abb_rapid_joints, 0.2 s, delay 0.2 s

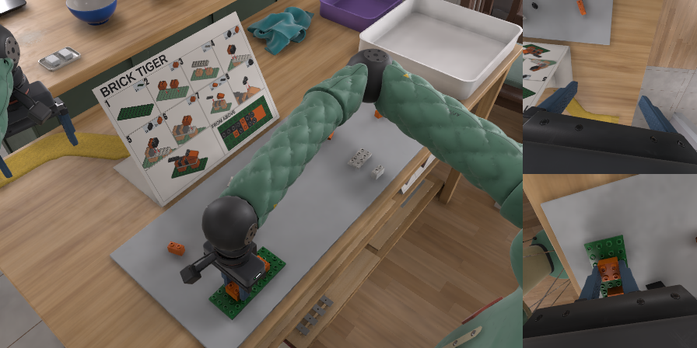R joints 92 9 -88 118 -87 91 10, 496 195 32, 0 0 -100, 99 15 0, 31. L joints 97 49 -70 89 94 -115 41, 820 367 266, 0 0 -100, 0 100 0, 110. Torso joints 459. Camera 126 427 829, 52 -42 -74, -64 -76 -2
T_ROB_R: MoveAbsJ [92.4,9.3,-87.7,117.8,-87.3,91.2,10.2], vmax, fine, tool0;
T_ROB_R: g_MoveTo 30.8;
T_ROB_L: MoveAbsJ [96.7,49.3,-69.6,88.5,93.7,-115.3,40.8], vmax, fine, tool0;
T_ROB_L: g_MoveTo 110.0;
Set_torso [458.6];

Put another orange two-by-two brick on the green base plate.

T_ROB_R: MoveAbsJ [92.3,9.2,-87.9,118.0,-87.4,91.2,12.0], vmax, fine, tool0;
T_ROB_R: g_MoveTo 17.8;
